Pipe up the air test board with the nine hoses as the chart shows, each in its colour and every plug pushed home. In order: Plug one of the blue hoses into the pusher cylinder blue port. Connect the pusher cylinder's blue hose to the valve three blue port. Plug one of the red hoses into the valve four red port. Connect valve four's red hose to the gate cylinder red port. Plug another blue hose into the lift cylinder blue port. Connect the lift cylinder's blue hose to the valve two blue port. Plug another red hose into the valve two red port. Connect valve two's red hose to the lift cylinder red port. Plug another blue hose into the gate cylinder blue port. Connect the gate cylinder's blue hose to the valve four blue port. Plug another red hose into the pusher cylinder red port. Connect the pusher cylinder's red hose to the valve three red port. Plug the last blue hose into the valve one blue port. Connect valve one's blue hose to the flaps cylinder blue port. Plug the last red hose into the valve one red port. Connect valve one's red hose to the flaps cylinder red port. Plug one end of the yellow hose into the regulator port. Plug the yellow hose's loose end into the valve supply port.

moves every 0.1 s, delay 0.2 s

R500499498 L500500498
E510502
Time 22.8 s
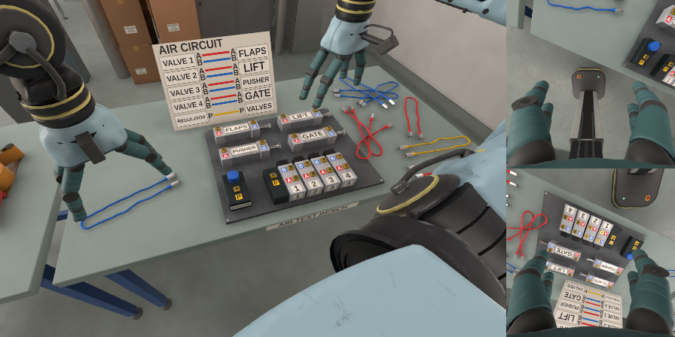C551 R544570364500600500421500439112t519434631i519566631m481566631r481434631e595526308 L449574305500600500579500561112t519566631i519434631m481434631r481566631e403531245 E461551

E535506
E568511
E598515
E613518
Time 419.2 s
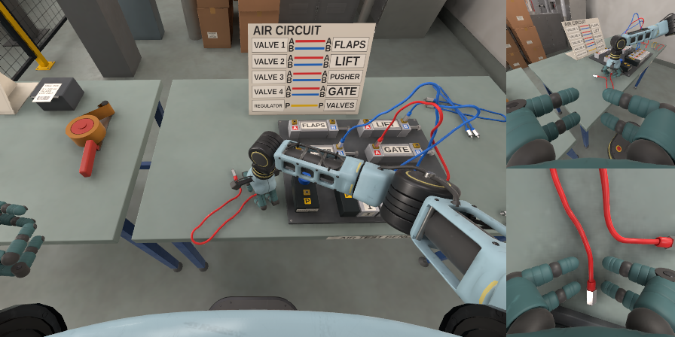C558 R505665332493600496457500590026t519479609i519521609m481521609r481479609e569590291 L410597288567534566571500429026t519521609i519479609m481479609r481521609e416590189 E500557

hold
R501504499r500500501
Rm500501502
Rr500499502
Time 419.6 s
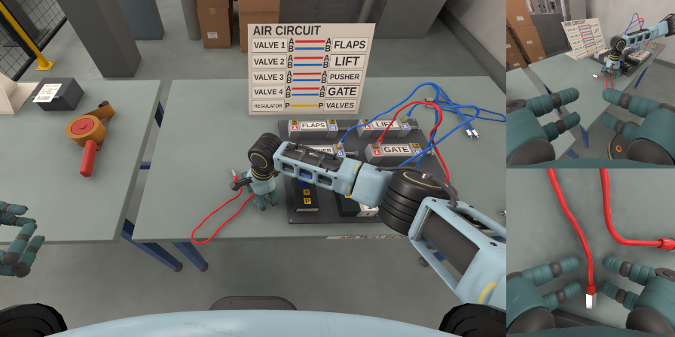C558 R505666333493600497457500590026t519479609i519521609m481520608r481479608e568591291 L410597288567534566570500429026t519521609i519479609m481479609r481521609e416590189 E500557

hold
Rm500501503r500499503
R501504499t500505500i500495500m500497502r500503502
Rr500504501
R501505499t500505500i500495500m500496501r500504501
Rt500505500i500495500m500496501r500504501
Rt500505500i500495500r500504502
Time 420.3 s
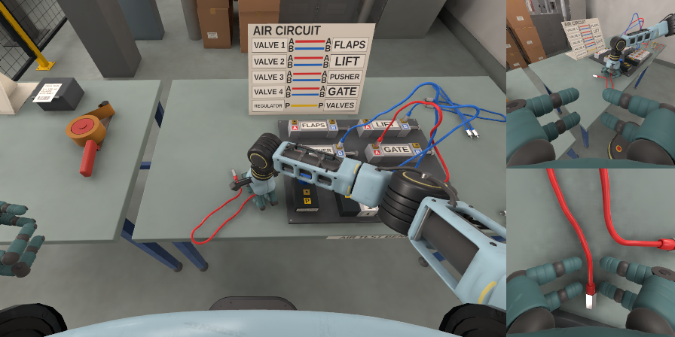C558 R505666333493600497457500590018t519483609i519517609m481518608r481482608e568591291 L410597288567534566570500429026t519521609i519479609m481479609r481521609e416590189 E500557

Rt500505500i500495500m500497502r500503502
R501504499t500505500i500495500m500497502r500503502
Rt500505500i500495500m500497502r500503502
Rt500505500i500495500m500503502r500498502
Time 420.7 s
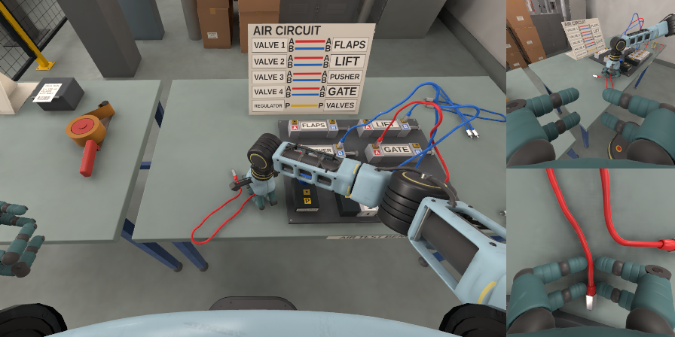C558 R505666333493600497457500590007t519489609i519512609m481513607r481487607e568591291 L410597288567534566570500429026t519521609i519479609m481479609r481521609e416590189 E500557

Rt500502500i500497500m500503502
Rt500504497i500494496m500496499r500504499
Rt500507494i500488491m500490495r500509495
Rt500510491i500485487m500487491r500513491
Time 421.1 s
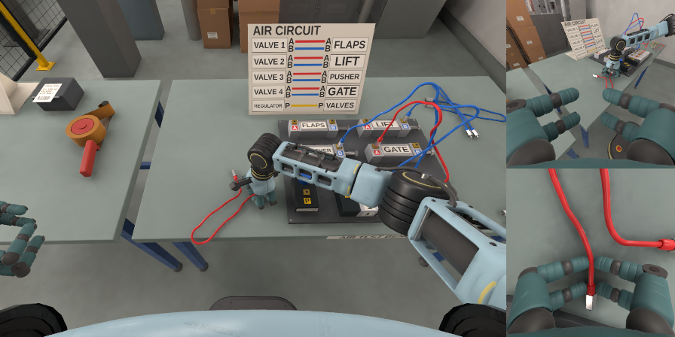C558 R504666333493600497457500590004t519491610i519511610m481513607r481488607e568591291 L410597288567534566570500429026t519521609i519479609m481479609r481521609e416590189 E500557

Ri500485488m500488492r500512492
Rm500489493r500511493
hold
hold
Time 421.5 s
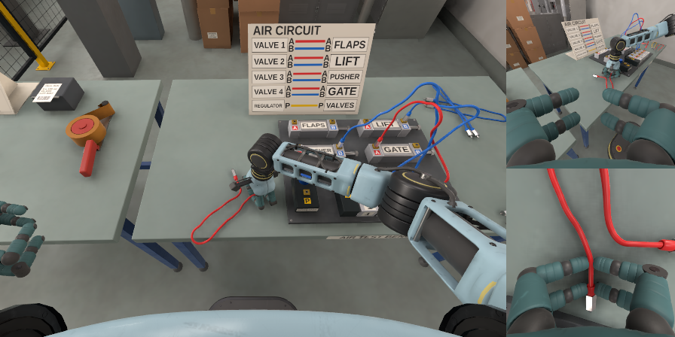C558 R505666333493600497457500590003t519491609i519510609m481511606r481490606e568591291 L410597288567534566570500429026t519521609i519479609m481479609r481521609e416590189 E500557

hold
R502498499
R502492499499500501500
R501482500499502505500
R501470500499504510500
R503458500499507516500
R506452501499508520500
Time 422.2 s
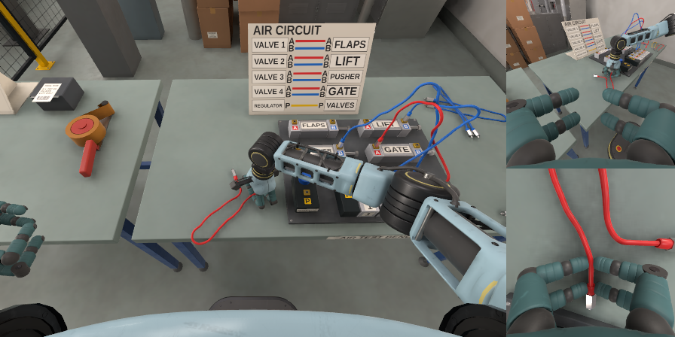C558 R505664332491600496458500591003t519491609i519510609m481511607r481490607e570590291 L410597288567534566570500429026t519521609i519479609m481479609r481521609e416590189 E500557

R505462501499506516500
hold
hold
hold
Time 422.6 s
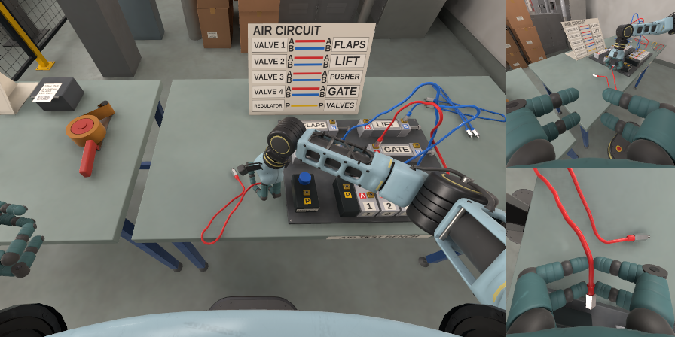C558 R505650333472596497466493594003t519491609i519510609m481511607r481490607e581589288 L410596288567534566570500429026t519521609i519479609m481479609r481521609e416590189 E500557

hold
R501499499
hold
Re498506496
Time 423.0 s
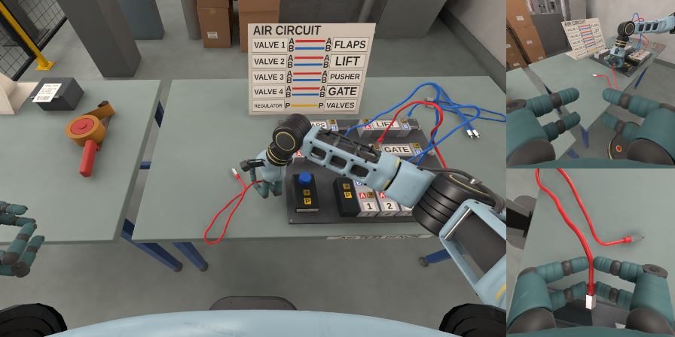C558 R505648333469595497467492594003t519491609i519510609m481511607r481490607e583589288 L410597288567534566570500429026t519521609i519479609m481479609r481521609e416590189 E500557

Re493516490
R500500499e488524484
Re485527481
R502494499500502503500e488525479
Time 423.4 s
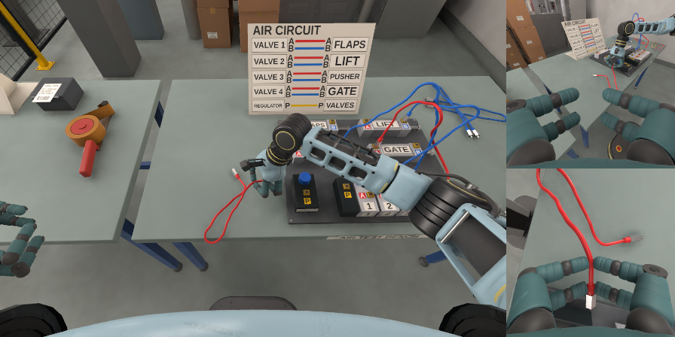C558 R505648333469595497466492594003t519491609i519510609m481511607r481490607e582591287 L410596288567534566571500429026t519521609i519479609m481479609r481521609e416590189 E500557

R508478499501506510500e506518477
R515461499502509518500
R523450498503511522500
R529448497503512524500
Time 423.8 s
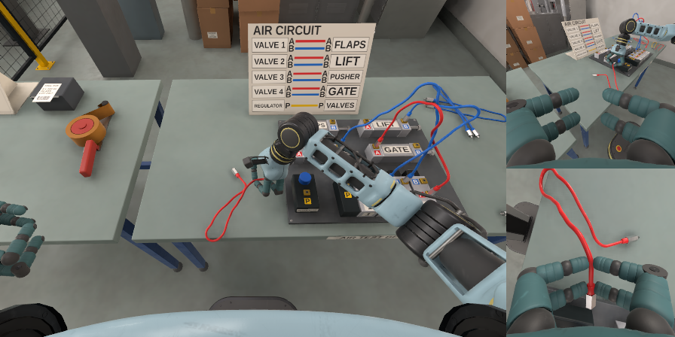C558 R506644333463593498471490595003t519491609i519510609m481511607r481490607e579599280 L410597288567534566570500429026t519521609i519479609m481479609r481521609e416590189 E500557

R534450495504513524500
R538454494504513524500
R543460491505513523500
R548466489504514522500
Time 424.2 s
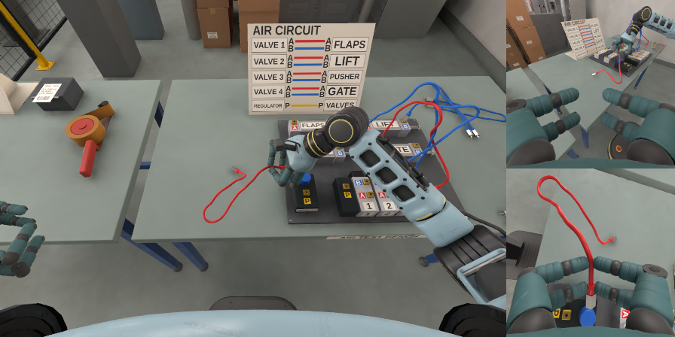C558 R515626333439579510489480597003t519491609i519510609m481511607r481490607e592600269 L410597288567534566570500429026t519521609i519479609m481479609r481521609e416590189 E500557

R552473487504515521500
R554480485504516520500e528489435
R555487483504517519500e517491431
R555492482503517518500e504496430
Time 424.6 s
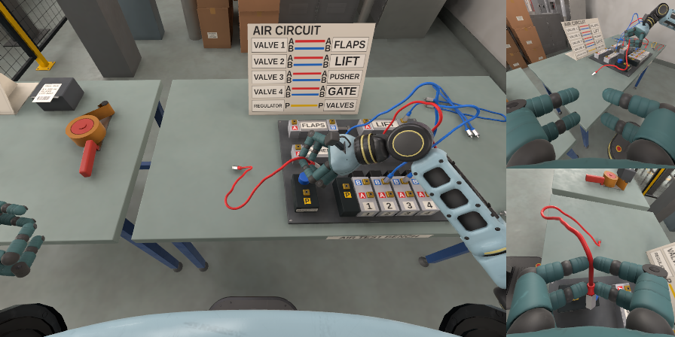C558 R532615329425560526513474596003t519491609i519510609m481511607r481490607e606598251 L410596288567534566570500429026t519521609i519479609m481479609r481521609e416590189 E500557

R556496481503518517500
R556499480503519516500
R556502479503520516500
R556504478503520515500
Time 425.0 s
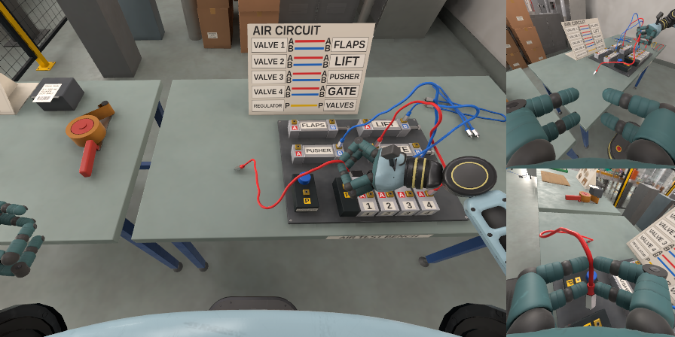C558 R551611323421542545537475589003t519492609i519510609m481511607r481489607e608596227 L410596288567534566570500429026t519521609i519479609m481479609r481521609e415590189 E500557

R556506478503521515500
R556509480504522515500
R556511483504523515500
R555514488504525514500
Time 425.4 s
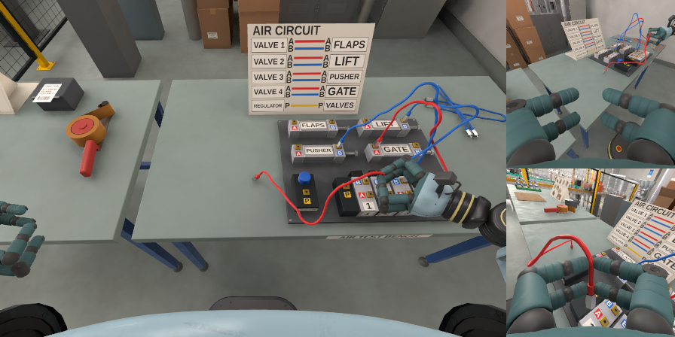C558 R571612316428527564561481576002t519492609i519510609m481511607r481489607e597598208 L410596288567534566570500429026t519521609i519479609m481479609r481521609e416590189 E500557

R554519493504526514500
R550526498504527514500
R542536503503527514500
R530540511501525513500
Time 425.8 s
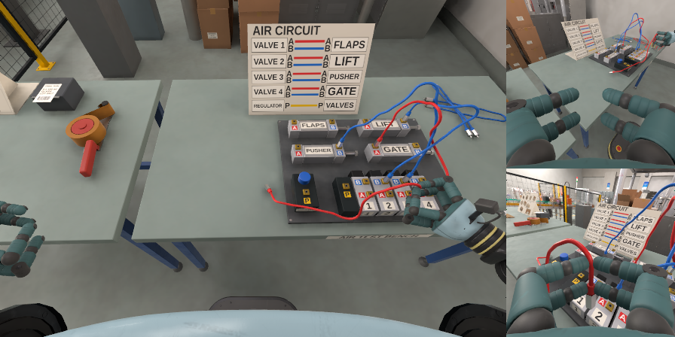C558 R590617312447513584583489555002t519492609i519510609m481511607r481489607e584601200 L410596288567534566570500429026t519521609i519479609m481479609r481521609e416590190 E500557

R511535527500517509500
R496525540e495516527
R488513544e504512527
R488506538
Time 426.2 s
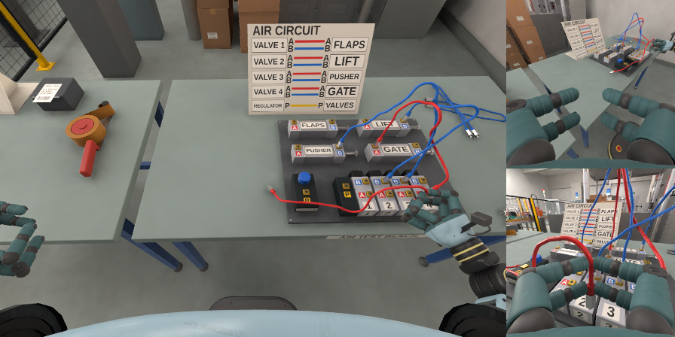C557 R600629317468505595595500532002t519492609i519510609m481511607r481489607e574608204 L410596288567534566571500429026t519521609i519479609m481479609r481521609e416590190 E500557

R491501524
R495500511
hold
hold
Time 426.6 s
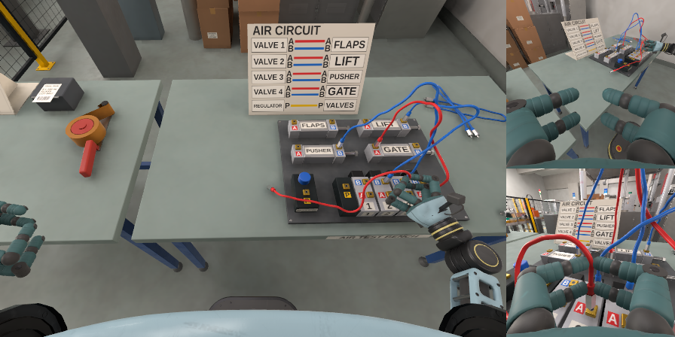C558 R596632328469505595595501531002t519492609i519510609m481511607r481489607e575611212 L410597288567534566570500429026t519521609i519479609m481479609r481521609e416590189 E500557

hold
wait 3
R500500501
R499501501
hold
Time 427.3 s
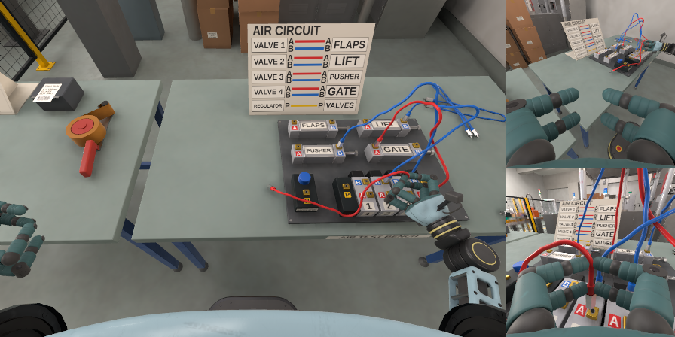C558 R596632329469505595595501531002t519492609i519510609m481511607r481489607e575611213 L410596288567534566570500429026t519521609i519479609m481479609r481521609e416590189 E500557

hold
hold
hold
R501502501500500499500
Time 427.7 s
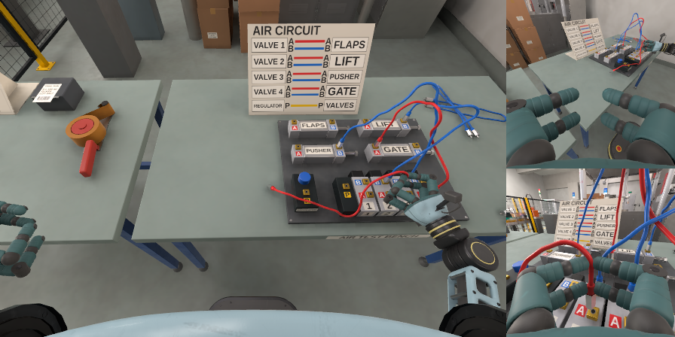C558 R596632329469505595595501531002t519492609i519510609m481511607r481489607e575611213 L410597288567534566570500429026t519521609i519479609m481479609r481521609e416590189 E500557

R501504502500500498500
R501505503501500498500
R500505503501500498500
R500505503
R500505501
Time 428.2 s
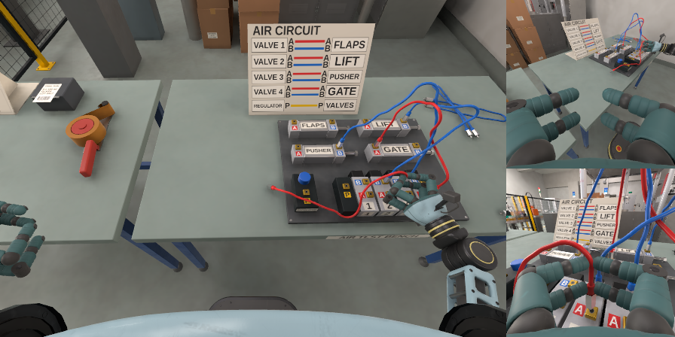C558 R596633330469505595595499531002t519492609i519510609m481511607r481489607e575612214 L410596288567534566570500429026t519521609i519479609m481479609r481521609e416590189 E500557

R500505500
R500505500
R500504500
hold
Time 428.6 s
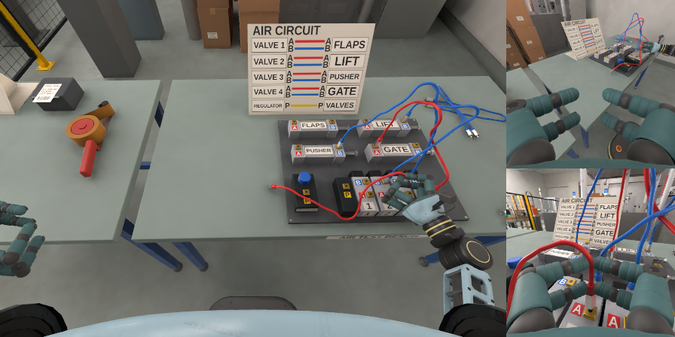C558 R596635330469505595595498531002t519492609i519510609m481511607r481489607e574612215 L410597288567534566570500429026t519521609i519479609m481479609r481521609e416590189 E500557

hold
hold
hold
hold
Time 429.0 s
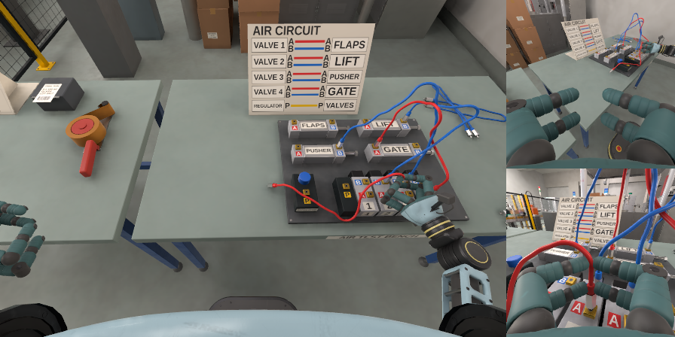C558 R596636330469505595595498531002t519492609i519510609m481511607r481490607e574613216 L410597288567534566570500429026t519521609i519479609m481479609r481521609e416590189 E500557

Rt500511491i500484486m500487490r500513489
R501501500t500512490i500482484m500485488r500515487
R501502499t500513489i500481483m500484487r500516486
R501503498
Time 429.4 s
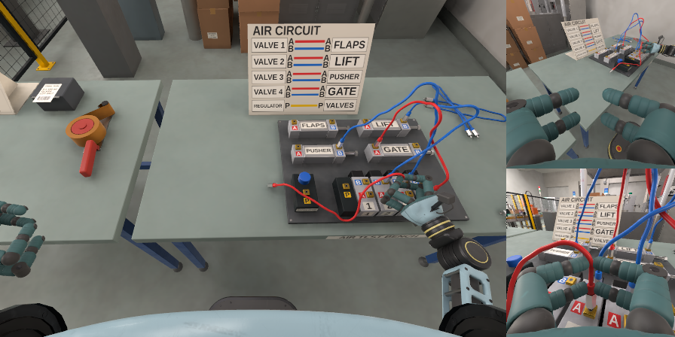C558 R596636330469505595595498531002t519492609i519510609m481511607r481490607e574612215 L410597288567534566570500429026t519521609i519479609m481479609r481521609e416590189 E500557

R501504498
R501505497
R502506498
R502507498
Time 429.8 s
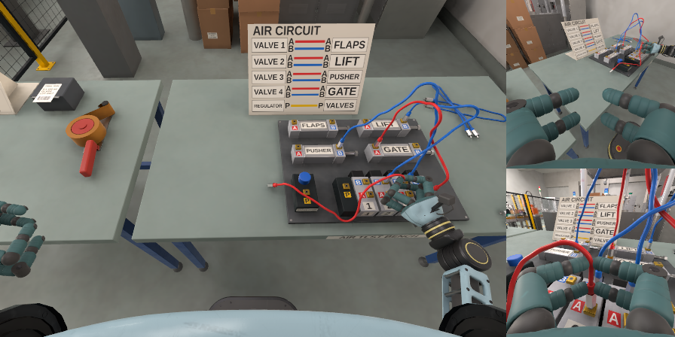C558 R596636330469505595595498531002t519492609i519510609m481511607r481490607e574613216 L410597288567534566570500429026t519521609i519479609m481479609r481521609e416590190 E500557

R501508499
R501509499r500515487
R501510500
hold
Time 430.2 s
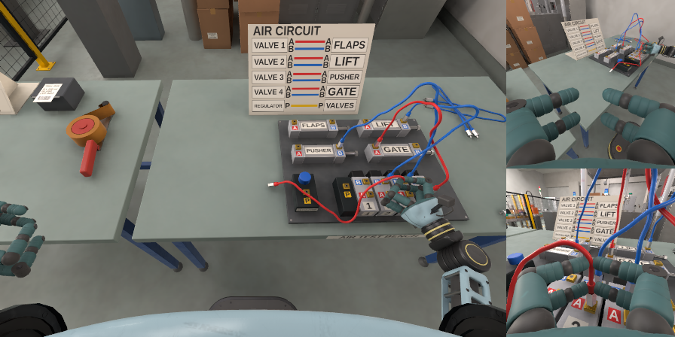C557 R597637329469505595595497531002t519492609i519510609m481511607r481490607e574613216 L410597288567534566570500429026t519521609i519479609m481479609r481521609e416590190 E500557

hold
hold
R501505501
hold
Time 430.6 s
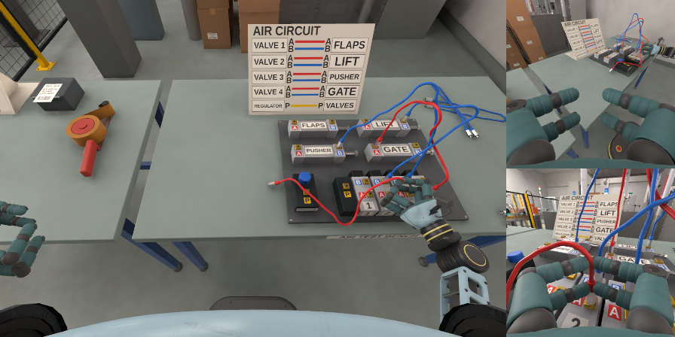C557 R597638329469505595595497531002t519492609i519510609m481510607r481492606e574613216 L410597288567534566571500429026t519521609i519479609m481479609r481521609e416590190 E500557

hold
Rt500512490i500482485m500486489r500512490
R501505501500500500500t500511492i500484487m500488491r500511492
R501502501t500506494i500489491m500493494r500506495
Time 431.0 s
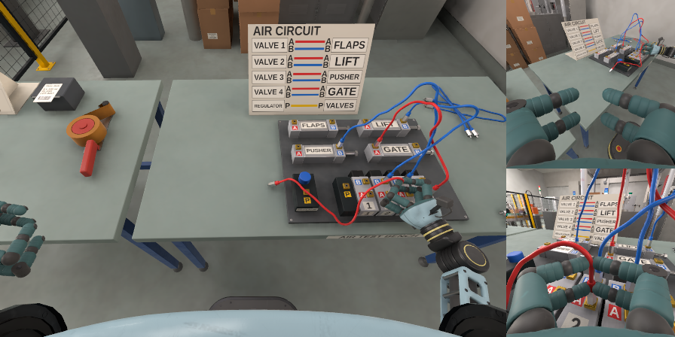C557 R597638329469505595595498531002t519492609i519510609m481510606r481492606e574613216 L410597288567534566570500429026t519521609i519479609m481479609r481521609e416590190 E500557

R500499500t500494499i500502498m500504500r500494501
Rt500485501i500513501m500514503r500485503
R500498501t500484501i500516501m500515503r500483503
Rt500486501m500514503r500487503
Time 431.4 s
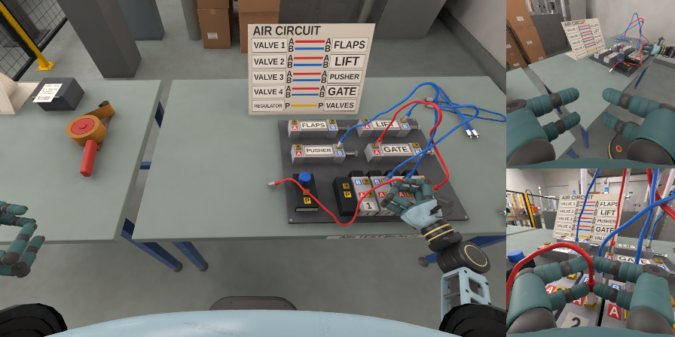C557 R596638329469506595595497531006t519488608i519510608m481512606r481489606e574613216 L410596288567534566570500429026t519521609i519479609m481479609r481521609e416590190 E500557

R500499500m500506501r500494501
Ri500502500
hold
hold
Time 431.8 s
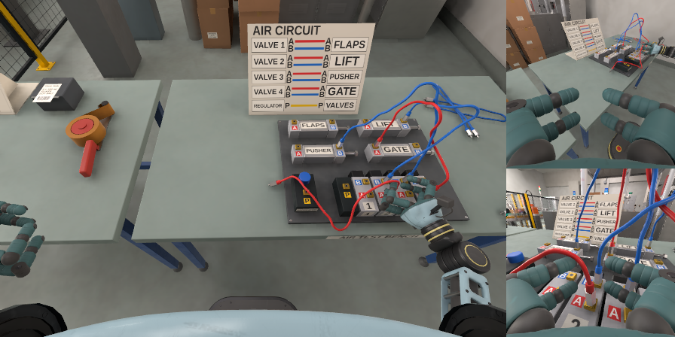C558 R596638329469505595595498531034t519475609i519525609m481525609r481475609e573613215 L410596288567534566570500429026t519521609i519479609m481479609r481521609e416590189 E500557

R501500495
R502500490
R503500484t500496501
R503500481t500498500
R504500479t500499500
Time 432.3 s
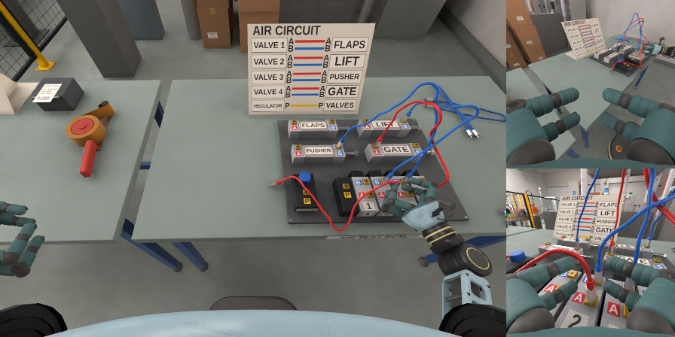C558 R597638327469505595595497531034t519475609i519525609m481525609r481475609e573612214 L410596288567534566570500429026t519521609i519479609m481479609r481521609e416590189 E500557

R504500479t500501500
R503500485
R502500492
hold
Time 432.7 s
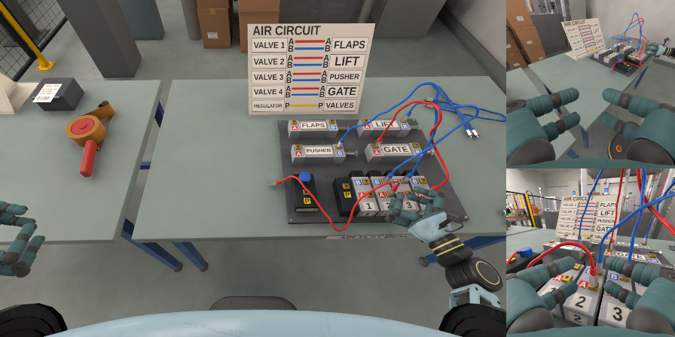C558 R598638320470506595595498531034t519475610i519525609m481525609r481475609e572611210 L410596288567534566570500429026t519521609i519479609m481479609r481521609e416590189 E500557

hold
hold
R504491488499494500500 L504515499498508506500e496508509
R509481476498487500500 L509531497495517512500e487509514
R514466468498480500500 L513548495491526519500
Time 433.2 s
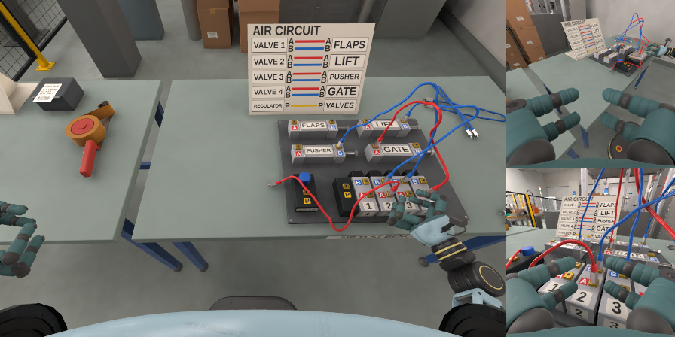C558 R598637318469505595595497531034t519475610i519525609m481525609r481475609e571610209 L410596288567534566570500429026t519521609i519479609m481479609r481521609e416590189 E500557

R516454468499476500500e546475487 L516559493488532525500
R516442474499473500500 L516566491487536528500
R514436481499472499500 L516567490488538528500
R512432490499472499500 L514564490489536527500
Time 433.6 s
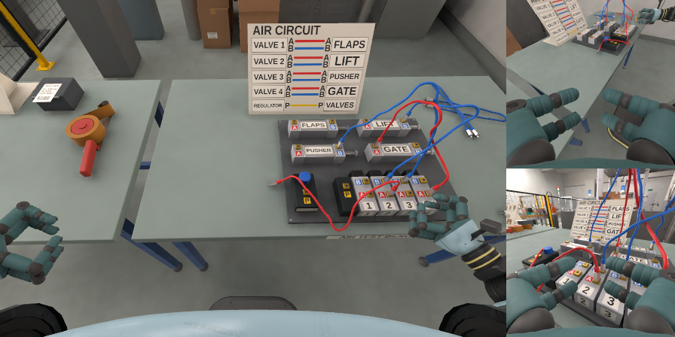C558 R602627309452507588588498548034t519475610i519525609m481525609r481475609e581605204 L414611286573552545549505413026t519521609i519479609m481479609r481521609e409591195 E500557

R511430496499473499500 L511556491491532524500
R510430499499473499500e550471528 L506538493494521517500
R509429501498474498500e549467533 L503518496497511509500
R508429503498474498500e546464538 L501505498
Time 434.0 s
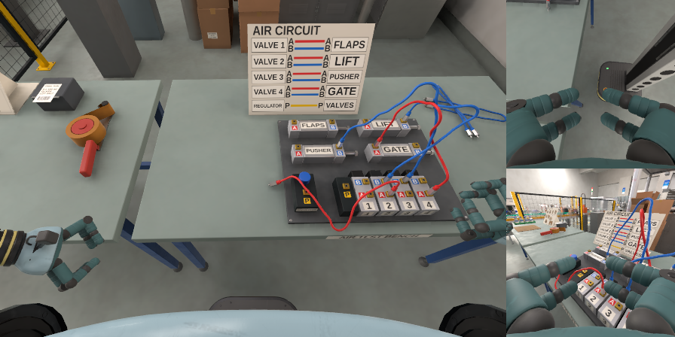C558 R605605304427510568568498573034t519475610i519525609m481525609r481475609e599596206 L419634282564577506507502400026t519521609i519479609m481479609r481521609e396587203 E500557

R507429504498475497500e541462541
R506433504498477497500e535460541
R505441504497481496500
R503460502498487497500
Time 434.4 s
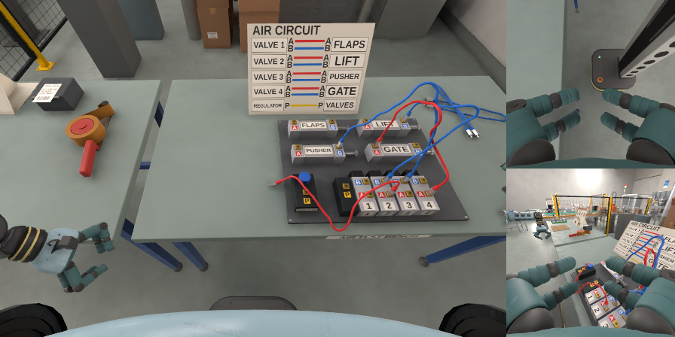C558 R608581304410513542543499590034t519475610i519525609m481525609r481475609e615584218 L420639281558582498497500400026t519521609i519479609m481479609r481521609e393586206 E500557

hold
hold
hold
hold
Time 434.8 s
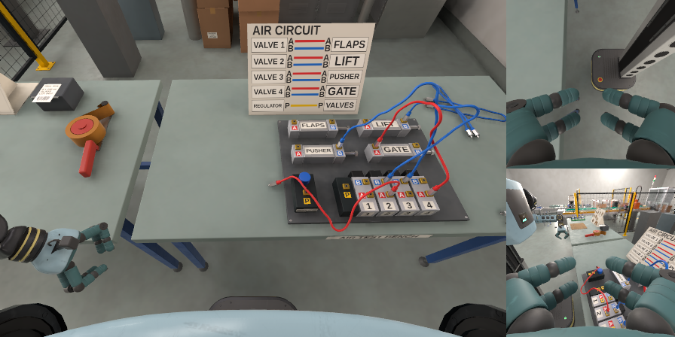C558 R610566304405518525526500597034t519475610i519525609m481525609r481475609e622573227 L420639280558582498497500400026t519521609i519479609m481479609r481521609e393586206 E500557

hold
hold
hold
R499499499
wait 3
B501498500
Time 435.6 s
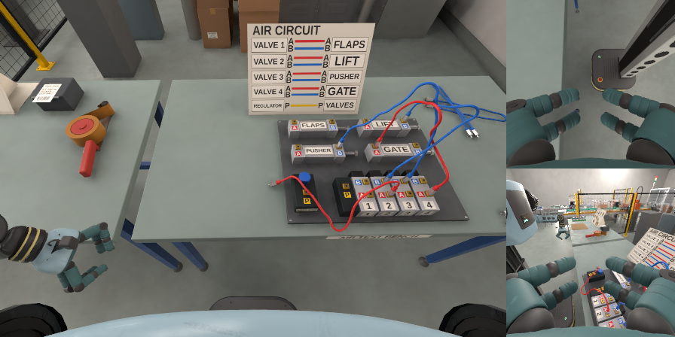C558 R609565304405517525526500597034t519475610i519525609m481525609r481475609e622573227 L420639281558582498497500400026t519521609i519479609m481479609r481521609e393586206 E500557

B504493500
R500500500 B509486500
B514478500
B519471500
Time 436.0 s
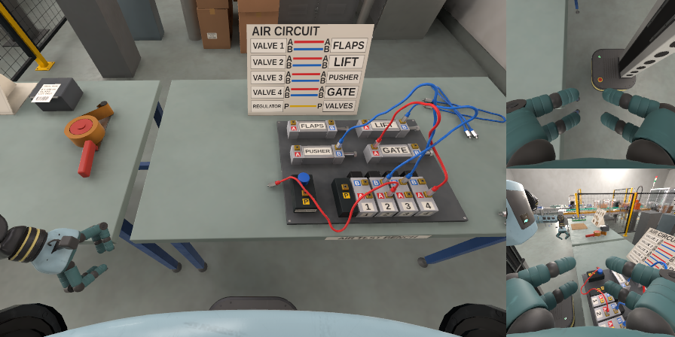C557 R610565304405518525526500597034t519475610i519525609m481525609r481475609e623573228 L420639281558582498497500400026t519521609i519479609m481479609r481521609e393586206 E500557

B523464500
B526458500
B529453500
B532449500
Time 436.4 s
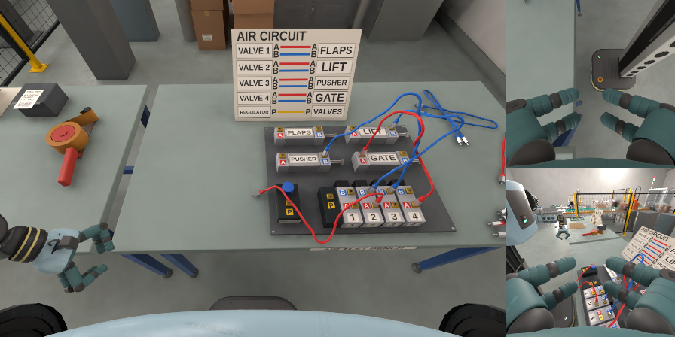C558 R609565304405518525526500597034t519475610i519525609m481525609r481475609e621573226 L420639281558582498497500400026t519521609i519479609m481479609r481521609e391586205 E500557

B534445500
B536442500
B537441500
B537441500
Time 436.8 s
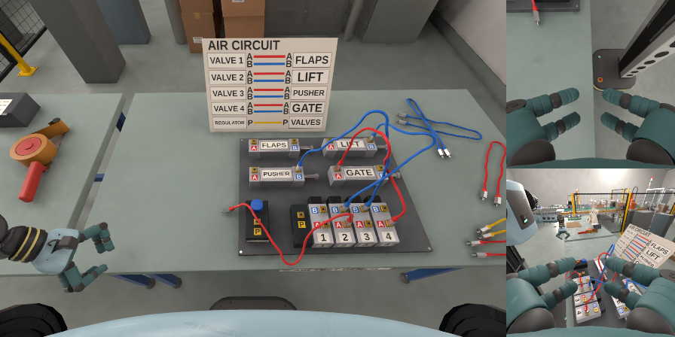C558 R609565304405518525526500597034t519475610i519525609m481525609r481475609e620573226 L420639281558582498497500400026t519521609i519479609m481479609r481521609e390586204 E500557

B536442500
B535443500
B534446500
B532449500
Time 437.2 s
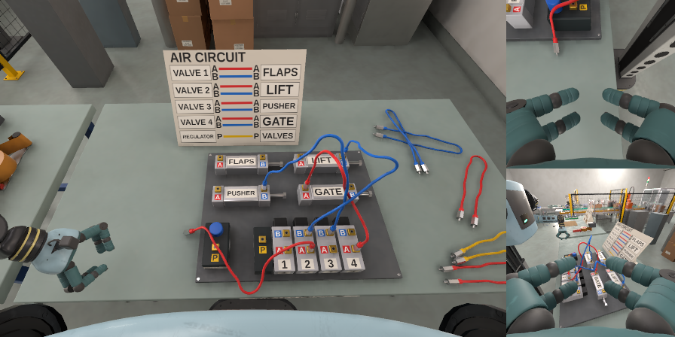C558 R609566304405517525526500597034t519475610i519525609m481525609r481475609e619573225 L420639280557582498497500400026t519521609i519479609m481479609r481521609e389586204 E500557

B529454500
B525459500
B522465500
B518472500
